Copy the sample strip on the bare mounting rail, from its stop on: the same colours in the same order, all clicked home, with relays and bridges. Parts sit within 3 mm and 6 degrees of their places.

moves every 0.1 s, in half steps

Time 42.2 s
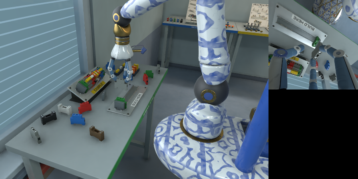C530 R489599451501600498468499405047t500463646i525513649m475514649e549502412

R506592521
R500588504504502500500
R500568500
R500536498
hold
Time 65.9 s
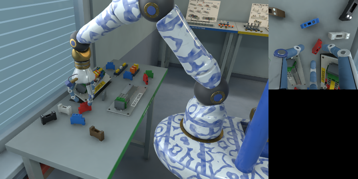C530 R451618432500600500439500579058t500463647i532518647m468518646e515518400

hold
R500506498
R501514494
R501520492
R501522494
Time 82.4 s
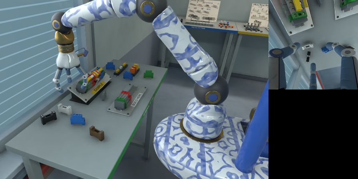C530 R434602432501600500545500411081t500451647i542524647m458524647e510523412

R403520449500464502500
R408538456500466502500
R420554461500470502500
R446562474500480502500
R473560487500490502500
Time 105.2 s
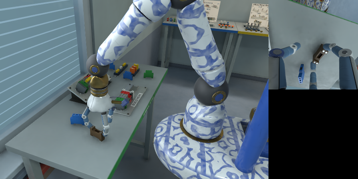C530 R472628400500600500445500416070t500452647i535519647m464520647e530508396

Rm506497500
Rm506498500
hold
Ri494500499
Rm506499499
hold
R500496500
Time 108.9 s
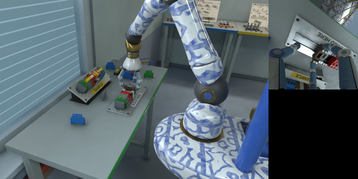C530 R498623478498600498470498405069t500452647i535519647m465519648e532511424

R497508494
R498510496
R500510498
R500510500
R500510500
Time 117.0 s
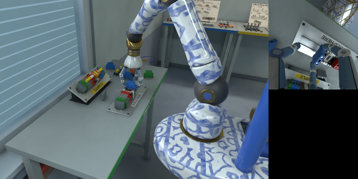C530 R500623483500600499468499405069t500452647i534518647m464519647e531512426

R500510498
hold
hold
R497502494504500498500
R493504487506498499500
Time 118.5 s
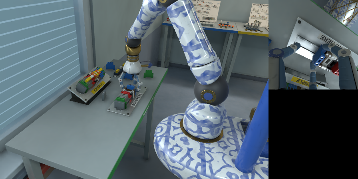C530 R499627480500600502469502405069t500452647i534518647m464519647e529512425

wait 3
Ri497500500m503500500
R500500500i499500500m499500500
Rt500499500i501500500
R500494500t500498500i501501500m498501500
R500470502t500497500i502502500
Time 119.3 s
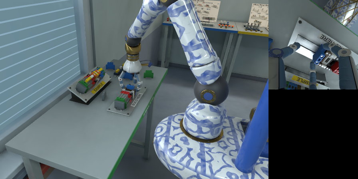C530 R499625480500600503469503405072t500450647i536519648m462519648e530512424

R496442502t500497500i502502500m498502500
R484416502500498500500t500499500i504503500m496503500e521482474
R467400508498496500500t500502500i505504499m496504499
R444408516498492500500t500503500
R421424522498490500500t500503500m499502499
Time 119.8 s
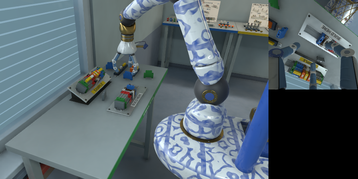C530 R490602483500600502473502404080t500451647i541523647m458523647e534508420

R401450525498488500500
R390474528498486500500
R386492530498484500500
R384502530498484500500
R382506529500486502500
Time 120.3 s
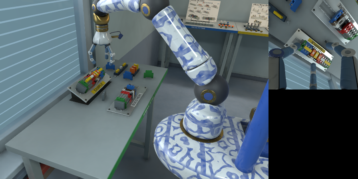C530 R459596490501600501486501401080t500452647i542524647m458524646e517523430

R384510530500486502500
R403516524498488502500
R428524518498490502500
R461518508
hold
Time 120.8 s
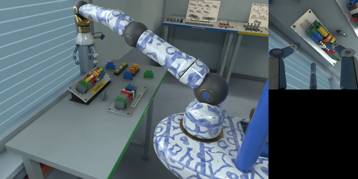C530 R441599494501600500494500400080t500452647i542524647m458524646e503551445

hold
hold
hold
hold
B500498500
B500492500
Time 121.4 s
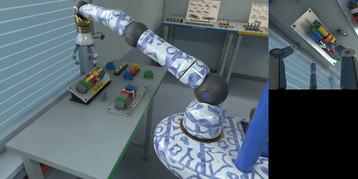C530 R441599494501600500494500400080t500452647i542524647m458524646e503551446

B499484500
B497476500
B496469500
B496462501
R500500502 B495456501
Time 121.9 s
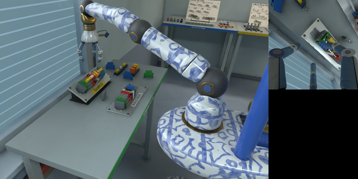C530 R445599508501600500494500400080t500452647i542524647m458524646e508551459

B495452500
B495450500
B494448501
B494448501
B495451500
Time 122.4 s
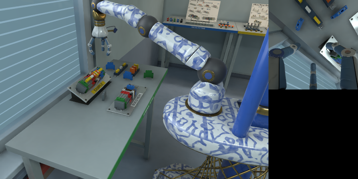C530 R454599534500600500494500400080t500452647i542524647m458524646e517552486

B495454500
B495458500
B496464500
B497471500
B498478500
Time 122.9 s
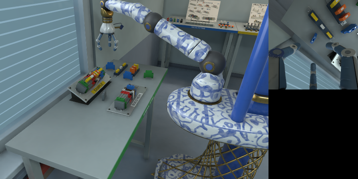C530 R461599555501600500494500400080t500452647i542524647m458524646e524552506

B498486500
hold
hold
hold
hold
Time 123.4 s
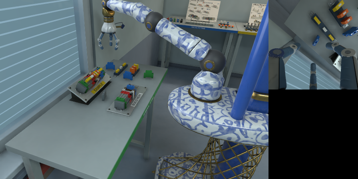C530 R463599558501600500494500400080t500452647i542524647m458524646e525552509

hold
hold
R502520500t500503500i497499500m503498500
R506540501500502500500t500509500i492496500m508496500
R508552501t500502500i497499500m502499500
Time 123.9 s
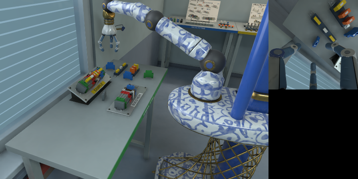C530 R463604558501600499493499400074t500455647i539523647m461522646e526549508

R506562501t500506499i492495499m508495499
R504566500t500504500i497498500m503498500
R502564500t500505500i496497500m504498500
R502556500t500501500i498499500m502499500
R502544500t500507498i491495498m509495498
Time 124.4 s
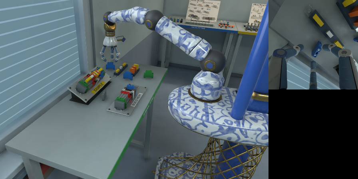C530 R464621558501600499493499400060t500462647i533519646m467519646e525549506

R502524500t500502500i498499500m501499500
R500508500t500506499i493496499m507496499
Rt500498501i503502501m497502501
hold
hold
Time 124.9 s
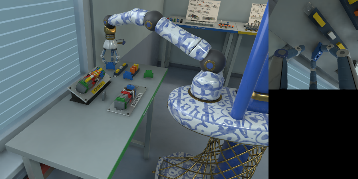C530 R464625558501600499493500400053t500465646i530517646m470517646e524550506

hold
hold
R502498500
hold
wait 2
Ri497498501m503498501
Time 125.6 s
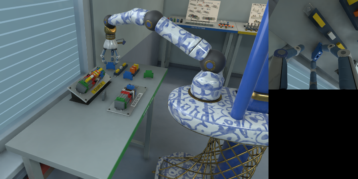C530 R464624558501600500493500400057t500464646i531518646m468518646e524549506

R500500500
Ri497498501m503498501
Ri496497501m504498501
Ri495497500m505497500
Ri494497500m505497500
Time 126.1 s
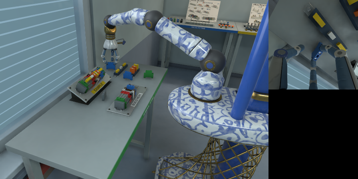C530 R464624558501600500493500400048t500464646i526514648m474515648e524549506

Ri494497499m506497499
Ri493497499m506497499
Rm507498499
hold
Ri494499498
Rm506499499
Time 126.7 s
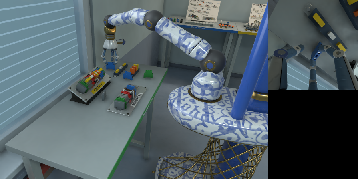C530 R464624558501600500493500400046t500464647i525512648m475513648e524549506

R500496500
R502476498
R505454490
R516438466500504500500
R529436439500508500500
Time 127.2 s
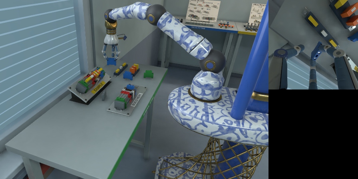C530 R467614553500600500491500400046t500464647i524512648m474513649e527542503

R539450420500508500500
R544470410500508500500e538414424
R545484404498510500500
R545492402498512498500
R547496402498510498500
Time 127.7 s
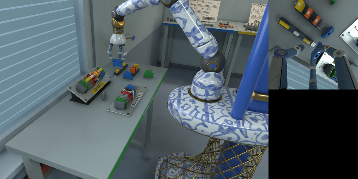C530 R479608528500600500483500402046t500464647i524512648m474513649e538519484

R547498402498510498500
R547500402498510498500
R545500404498510498500
R545502402498510500500
R545506402498510500500
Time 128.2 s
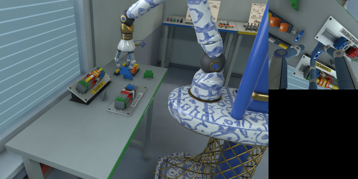C530 R492609501499600500474500404046t500464647i524512648m474513649e554507471

R544518406498510498500
R540530414498508498500
R527540439498506498500
R516544467
R507530489
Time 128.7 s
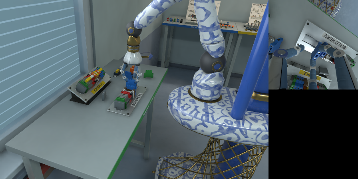C530 R500619485501600500468500405046t500464647i524512648m474513649e560505466

R502508496
hold
hold
R501504490504502502500
R504508480506502505500
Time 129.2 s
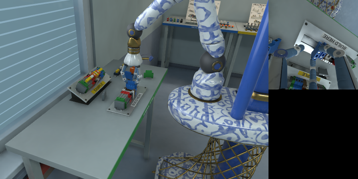C530 R500620483499600501468501405046t500464647i524512648m474513649e560505465

R502510480504500502500
R499510490502500500500
R498510496
R500510498
R500510500
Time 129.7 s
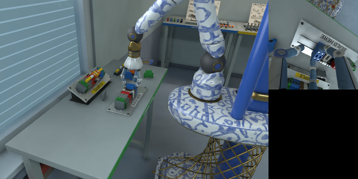C530 R500623481499600502467502406046t500464647i524512648m474513649e559505464

R500508500
R500506500
hold
R500498500
R500490500
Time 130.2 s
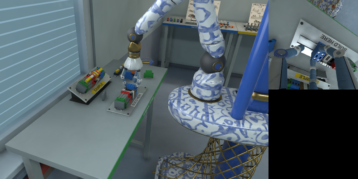C530 R500623481499600502467502406046t500464647i524512648m474513649e558505464

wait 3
R500498500i497500499m503499499
R500500500i499500500m499500500
Rt500499500i501501500m499501500
R500494502t500498500i501501500m499501500
R499476510t500497500i502502500m498502500
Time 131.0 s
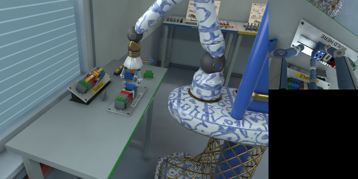C530 R500621481499600502467502405049t500462647i526513648m473514649e559505464

R498460522500502500500t500496500i502502500m497502500
R494462556500504500500t500496500i507505499m494504499
R490474591498506500500t500499500m495504498e482506516
R488488607498506498500t500501500i504503499m497503498e465514522
R486496609500506498500t500503500m500501499e460520532
